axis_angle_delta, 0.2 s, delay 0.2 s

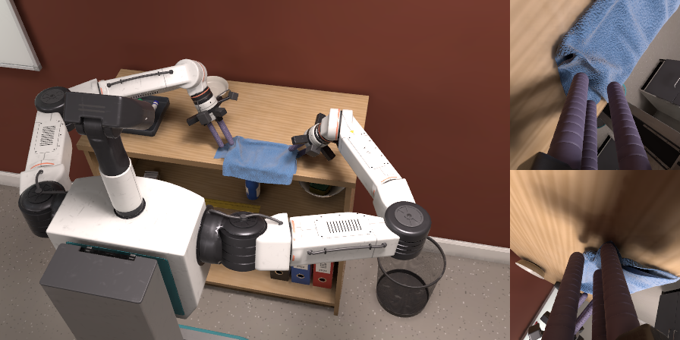R 608 -266 406, 29 54 -79, -37 -69 -61, 24. L 583 -47 422, -22 -45 -87, -48 -72 50, 27. Camera -610 -492 1731, 63 19 -75, 23 -97 -6

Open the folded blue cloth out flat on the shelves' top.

right position: 0.0 0.0 0.0; gripper: 2.4
left position: 0.3 -0.2 -0.2; rotation: 0.07 0.08 0.99 1.5
